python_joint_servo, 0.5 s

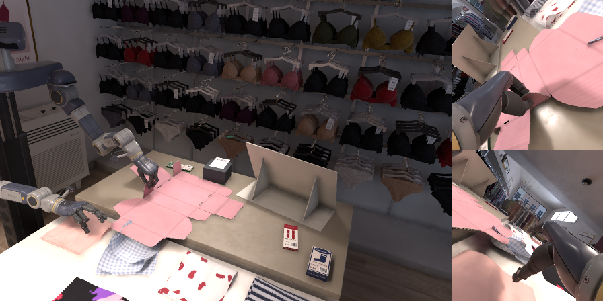R joints 27 10 -37 85 -1 -11 7, 623 -132 42, 70 11 -70, 70 11 71, 96, tips 15 -12 123, 23 106 124, 6 104 126, -10 40 66, -21 39 59. L joints 12 43 -32 76 2 -80 21, 631 167 65, 1 12 -99, -100 -5 -1, 0, tips 13 -39 123, 19 -51 125, 2 -51 125, -10 -42 56, -22 -42 51. Torso joints 610. Base. Camera 1460 -783 820, -40 82 -41, 88 46 7
right.servo_j([0.469, 0.170, -0.648, 1.492, -0.024, -0.191, 0.128])
right.gripper.move(0.096)
right.move_thumb(0.015, -0.012, 0.123)
right.move_index(0.023, 0.106, 0.124)
right.move_middle(0.006, 0.104, 0.126)
right.move_ring(-0.010, 0.040, 0.066)
right.move_little(-0.021, 0.039, 0.059)
left.servo_j([0.207, 0.751, -0.563, 1.332, 0.043, -1.402, 0.359])
left.gripper.move(0.000)
left.move_thumb(0.013, -0.039, 0.123)
left.move_index(0.019, -0.051, 0.125)
left.move_middle(0.002, -0.051, 0.125)
left.move_ring(-0.010, -0.042, 0.056)
left.move_little(-0.022, -0.042, 0.051)
torso.move(0.610)
base.move(0.000, 0.000, 0.000)

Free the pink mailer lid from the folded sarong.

right.servo_j([0.357, 0.241, -0.556, 1.439, -0.103, -0.221, 0.227])
right.gripper.move(0.082)
right.move_thumb(0.015, 0.001, 0.124)
right.move_index(0.023, 0.094, 0.125)
right.move_middle(0.007, 0.094, 0.125)
right.move_ring(-0.010, 0.040, 0.065)
left.servo_j([0.206, 0.753, -0.563, 1.329, 0.041, -1.402, 0.360])
left.move_thumb(0.019, -0.067, 0.110)
left.move_index(0.020, -0.036, 0.119)
left.move_middle(0.005, -0.038, 0.117)
left.move_ring(-0.011, -0.042, 0.057)
left.move_little(-0.021, -0.041, 0.052)
